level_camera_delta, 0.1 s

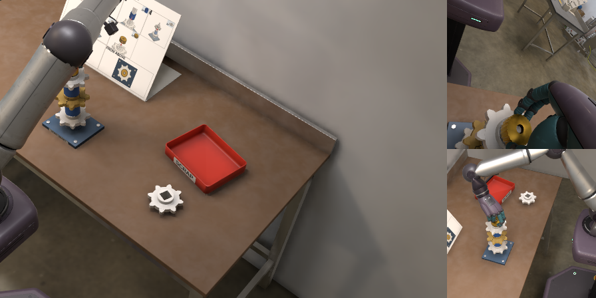R -263 1079 1259, 0 100 0, -89 0 -45, 35, tips 15 21 124, 24 72 125, 6 72 125, -10 43 56, -22 42 51. Camera 1320, 11 73 68, 99 -15 0

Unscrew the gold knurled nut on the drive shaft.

R500499499500460500485t502529491i498484496m500484495r500500500l501500500
